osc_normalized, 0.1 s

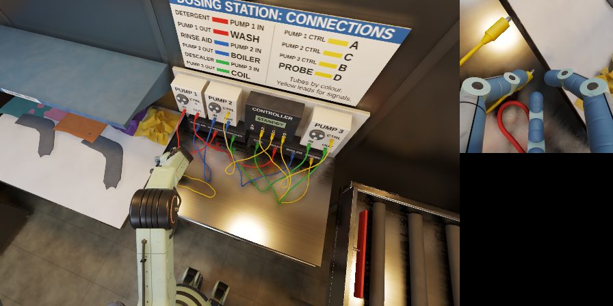R 496 367 942, 0 62 -78, 86 40 31, 23, tips 0 -20 147, 17 10 146, -17 10 147. Base. Camera 199 -141 1909, 44 20 -88, 38 -93 -2

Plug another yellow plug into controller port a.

[0.000, 0.000, 0.000, 0.000, 0.000, 0.000, 0.67, 0.000, 0.000, 0.000, 0.000, 0.000, 0.000, 0.000, 0.000, 0.000, 0.000, 0.000, 0.000]
